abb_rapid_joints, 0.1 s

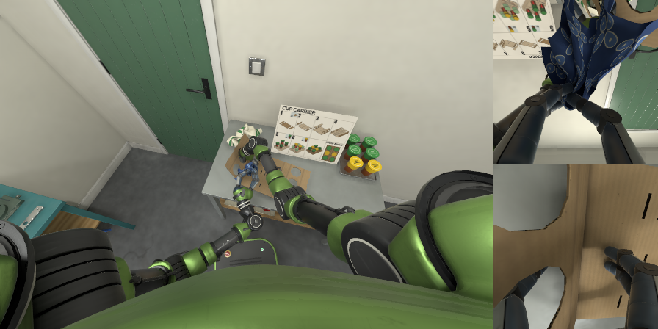R joints -12 23 60 32 -66 114, 601 -66 801, -4 -8 -100, -35 -93 9, 83, tips 0 -50 146, 12 50 147, -12 50 147. L joints -60 -8 85 -104 -85 17, 461 -54 995, 93 -33 18, 32 94 11, 0, tips 0 -5 142, 12 -13 151, -12 -24 145. Torso joints 695. Base. Head -6 60. Camera 95 -7 1685, 50 -5 -86, -10 -99 0
T_ROB_R: MoveAbsJ [-12.0,22.8,60.5,31.8,-66.5,114.1], vmax, fine, tool0;
T_ROB_R: g_MoveTo 83.5;
T_ROB_R: Set_thumb [0.0,-50.3,145.8];
T_ROB_R: Set_index [11.5,50.2,146.9];
T_ROB_R: Set_middle [-11.5,50.4,146.7];
T_ROB_L: MoveAbsJ [-60.3,-8.2,84.9,-103.9,-84.6,16.8], vmax, fine, tool0;
T_ROB_L: g_MoveTo 0.0;
T_ROB_L: Set_thumb [0.0,-4.8,142.0];
T_ROB_L: Set_index [11.5,-12.6,150.8];
T_ROB_L: Set_middle [-11.5,-24.4,144.9];
Set_torso [695.2];
Set_base [0.0,0.0,0.0];
Set_head [-5.9,59.9];

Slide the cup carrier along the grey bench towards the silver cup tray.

T_ROB_R: MoveAbsJ [-11.6,22.5,57.5,34.4,-63.6,110.2], vmax, fine, tool0;
T_ROB_R: g_MoveTo 68.6;
T_ROB_R: Set_thumb [0.0,-56.3,144.8];
T_ROB_R: Set_index [11.5,50.3,146.9];
T_ROB_R: Set_middle [-11.5,26.6,148.4];
T_ROB_L: MoveAbsJ [-61.2,-9.1,82.7,-107.5,-88.4,23.7], vmax, fine, tool0;
T_ROB_L: Set_thumb [0.0,-24.1,129.0];
T_ROB_L: Set_index [11.5,21.7,132.7];
T_ROB_L: Set_middle [-11.5,-24.0,144.8];
Set_torso [694.4];
Set_base [0.0,0.1,0.0];
Set_head [-6.1,59.8];
